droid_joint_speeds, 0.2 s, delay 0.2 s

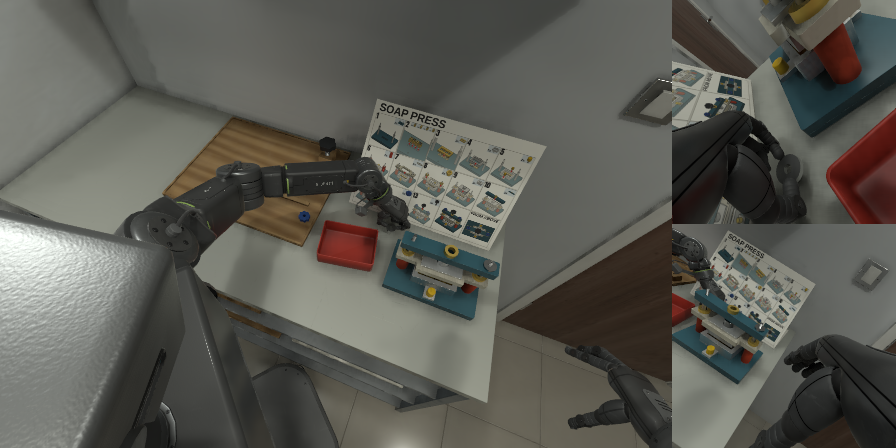R joints 62 54 -48 98 95 -68 -4, 543 -188 250, -10 26 -96, 72 68 12, 81, tips 13 -10 103, 18 89 104, 3 90 105, -11 90 102, -24 88 86. L joints 39 47 -44 79 -105 54 150, 575 275 19, 0 0 -100, -74 68 0, 12, tips 14 -22 90, 15 -57 91, 5 -37 56, -8 -35 49, -18 -34 45. Torso joints 789. Base. Camera 187 -57 753, 29 47 -83, 88 -47 4

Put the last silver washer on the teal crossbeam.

[0.00, 0.00, 0.00, -0.01, 0.00, 0.00, 0.00, 0.00, 0.000, 0.000, 0.000, 0.000, 0.000, 0.000, 0.000, 0.000, 0.000, 0.000, 0.000, 0.000, 0.000, 0.000, 0.000, -0.75, 0.05, 0.94, 0.50, -0.56, 0.31, 0.52, 1.00, 0.000, 0.000, 0.000, 0.000, 0.000, 0.000, 0.000, 0.000, 0.000, 0.000, 0.000, 0.000, 0.000, 0.000, 0.000, 0.000, 0.000, 0.000, 0.00]
